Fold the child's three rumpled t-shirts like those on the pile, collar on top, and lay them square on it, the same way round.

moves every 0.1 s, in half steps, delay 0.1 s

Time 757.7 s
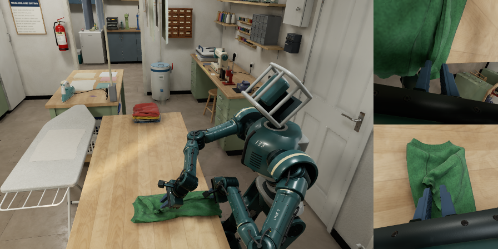C527 R478711465448582524483463591016e516663525 L535717488476579556485440578018e565682384

R503470535473502494500e477494579 L496478485478500497500
R500476540471500493500 L496478485478500497500
R501480543471500491500 L494478487478500497500
R503482545473500490500 L496480487480500497500
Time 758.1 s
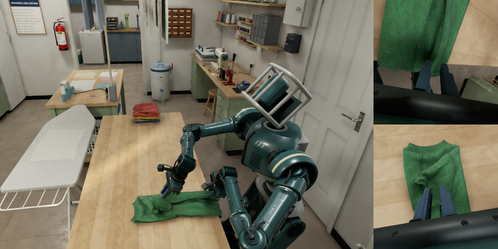C527 R479705473453588506482484597016e511662542 L535712484478588543483453587018e557677387

R505482545473500490500 L496482487483500495500
R509484546474500488500 L496482487483500495500e475468516
R513488549474500488500 L494484487484500498500
R514490553474498488500 L492486487484500498500
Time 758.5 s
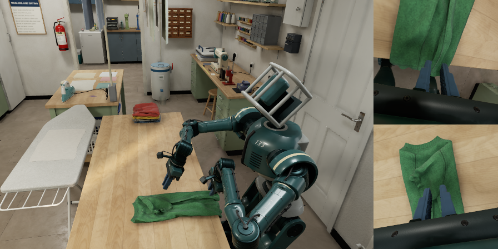C527 R480701482461591488481505598016e511665560 L533707482480593531482466592018e551670391

R513492561474498488500 L492486487484500498500
R512490567474498488500 L492484489484500498500
R513492571474498486500 L492486489484500498500
R513494571476498486500 L494488489484500498500
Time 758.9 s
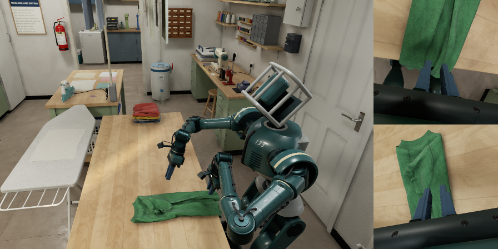C527 R483699496469590470481526595016e516669580 L532704479482596520481477595018e547665394

R510498564479500491500 L494490489486500498500
R510500552485500494500 L495492491490500498500
R507500533491498494500 L497496493494500499500
R505500519493500495500 L499500496496500499500
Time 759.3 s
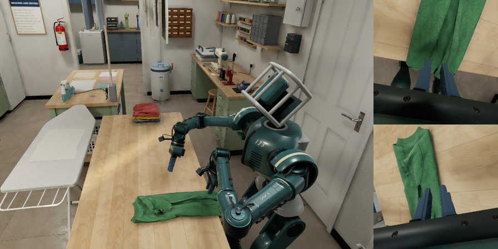C527 R485698508476587457483540590016e525672597 L531702477484598511481486597018e544662397

R503502509496500497500
hold
hold
hold
L498502502498500500540
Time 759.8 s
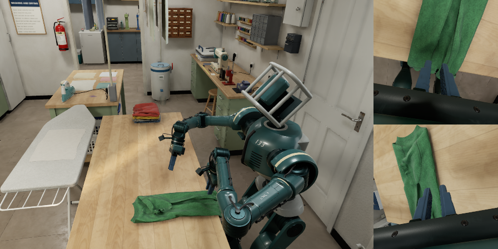C527 R486699510477586455484542589016e528672600 L531702476484598510481487597018e544661397

L497508506498500500540
L494520509496500499540
L492530511494500497540
L492540515490500498539
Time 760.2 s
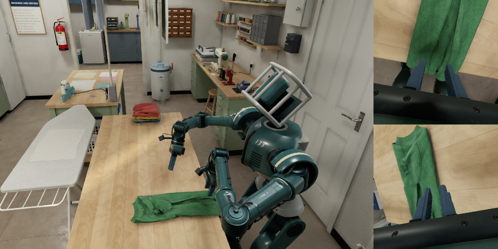C527 R486699510477587455484542589016e528672600 L530704477484598509481489598041e543662399

L493548519488500498500
L493554517490500498500
L494556511492500499500
L497550506494500499500
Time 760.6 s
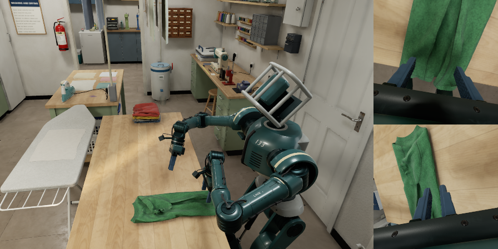C527 R486699510477587455484542589016e528672600 L528714481486599501481496598077e540666406

L499540504
L499526504498502500500e497506506
Re498496502 L498514502
L498506500
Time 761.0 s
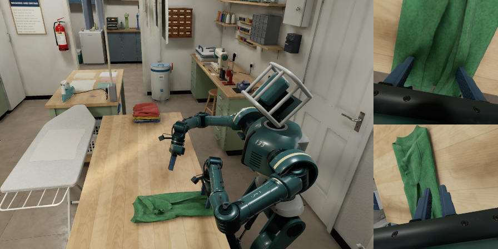C527 R486699510477587455484542589016e527672600 L528723482487599498482500598080e539670409

hold
L500500500
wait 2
L500502500
L500504500
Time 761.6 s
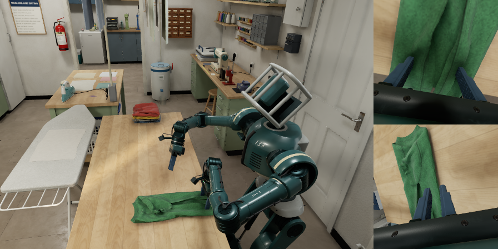C527 R486699510477587455484542589016e527672601 L527724482487599498482500598080e539670408

L500504500
L500504500
L500504500
L500504500
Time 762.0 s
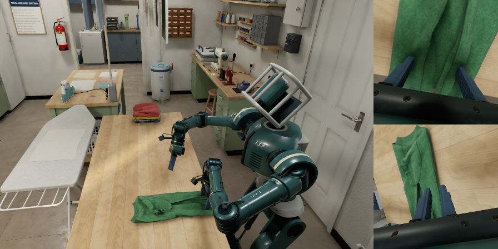C527 R486699510477587455484542589016e527672601 L527725482487599498482500598080e539671408

hold
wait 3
L500502500
L500504500
L504504501
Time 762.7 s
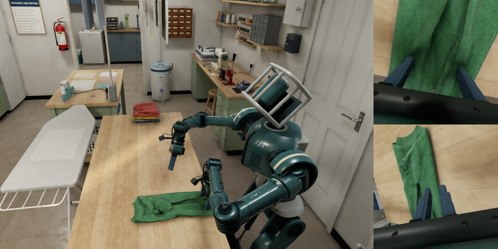C527 R486699510477587455484542589016e527672601 L527725482487599498482500598080e539671408

L508504501
L510504502
L512504502
L514504502
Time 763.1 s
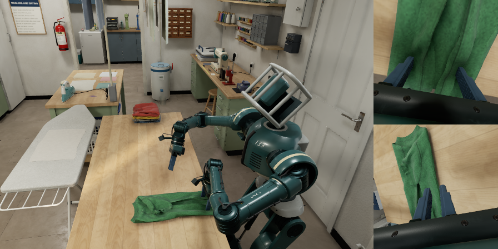C527 R486699510477587455484542589016e527672601 L528726482487599498482499598080e539671409

L512504502
L508506501
L506506499
hold
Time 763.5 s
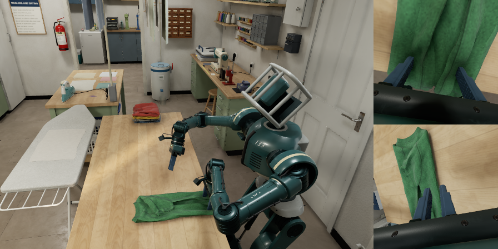C527 R486699510477587455484542589016e527672601 L530726483486599498481499598080e539672409

hold
hold
hold
hold
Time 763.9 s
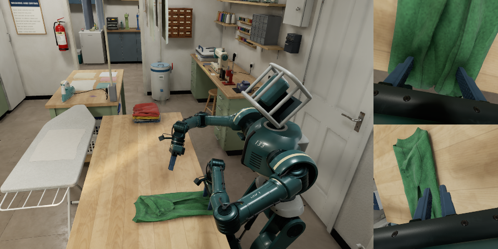C527 R486699510477587455484542589016e527672601 L531726483486599498482499598080e539672409

hold
R508502499498500500540 L502498498
R518504499496498499540 L502490498502500498500
R533508499492498499540 L498478498504498501500
R545510499488498498540 L495464495508498501500
R555512500484496498540 L493456493514500504500
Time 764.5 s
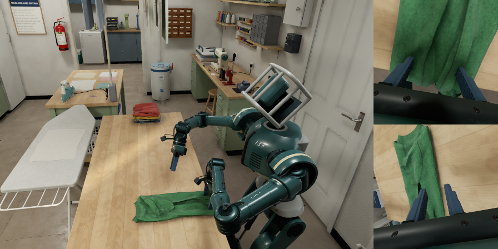C527 R489699510478585452483545588037e530673603 L531724482487599500481498598080e539671408

R559512501482494499540 L489458490517502507500
R551514500484494499540 L490466486523502510500
R541516498488494500536 L488476484527502510500
R535518497492494501500 L490486476528504513500
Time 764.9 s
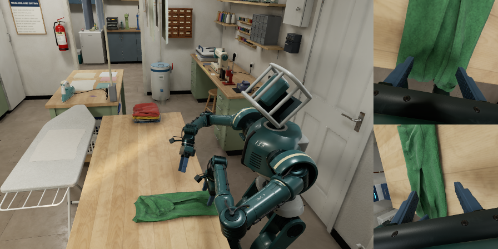C527 R501702510481579442481555581073e538674611 L529715480482598512482485597080e544669399

R533518499492496501500 L489488470528504515500
R530516503492496501500 L489490464526502514500
R528514502492494501500 L490492460526502512500
R524512502492494501500 L489494454528504513500
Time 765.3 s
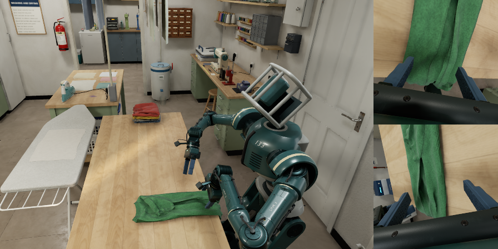C527 R508706510482575436478560577100e544675615 L527712474473591532487464592080e558670384

R520510499492496501500 L488494449528504513500e606482434
R516508499492496501500 L491492444528504515500
R512508500492496501500 L493492442526504514500
R508506499494496499500 L494492448522502512500
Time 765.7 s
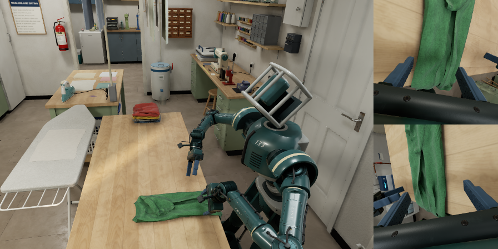C527 R512708510484571431474564572100e548674618 L525711463465579550494445583080e581667371

R504504499494498499500 L492492458519502509500
R502502500496498499500 L494496471513500506500
L495498481508500503500
R500500500 L499500492
